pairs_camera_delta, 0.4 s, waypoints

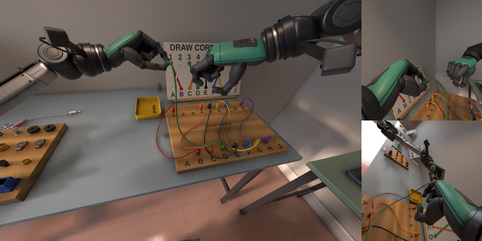R 65 -80 310, -32 51 80, -92 -37 -13, 14, tips 17 27 107, 17 67 107, 6 43 75, -10 40 66, -21 39 60. L -47 -158 332, 86 33 40, -34 94 -5, 1, tips 15 -36 124, 16 -58 125, 6 -45 63, -10 -43 56, -22 -42 50. Base. Camera 1166, 6 -73 -68

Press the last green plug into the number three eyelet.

R: position x=-60 y=-69 z=-38 rotation rx=+20.7 ry=-9.1 rz=-7.1 grip=-1 thumb thumb_x=+0 thumb_y=+0 thumb_z=+0 index index_x=+0 index_y=+0 index_z=+0 middle middle_x=+0 middle_y=+0 middle_z=+0 ring ring_x=+0 ring_y=+0 ring_z=+0 little little_x=+0 little_y=+0 little_z=+0 | L: position x=+0 y=+0 z=+0 thumb thumb_x=+1 thumb_y=-11 thumb_z=-4 index index_x=+2 index_y=+10 index_z=-4 middle middle_x=+0 middle_y=+0 middle_z=+1 ring ring_x=+0 ring_y=+0 ring_z=+0 little little_x=+0 little_y=+0 little_z=+0 | base forward=+0 left=+0 turn_left=+0.0
